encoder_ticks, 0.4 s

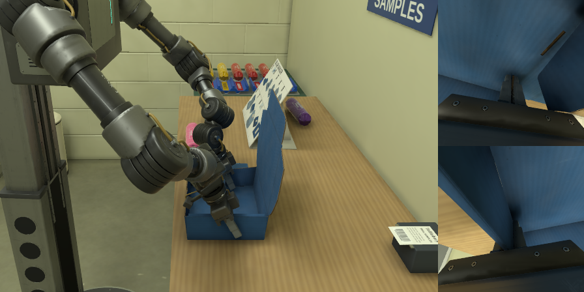R joints 45 24 -94 86 -29 -56 116, 490 -131 28, 46 3 -89, -7 100 0, 10. L joints 45 17 -90 79 -52 -61 151, 473 136 18, 38 15 -91, -30 95 3, 3. Torso joints 940. Base. Camera 456 -1122 757, -2 90 -43, 100 3 3
2561,2320,975,3028,1717,1416,3367,10,2557,2238,1021,2950,1455,1350,3766,3,940,0,0,2048

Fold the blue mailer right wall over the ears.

2555,2306,959,2979,1752,1447,3343,8,2558,2233,1014,2929,1468,1368,3754,3,939,0,0,2048
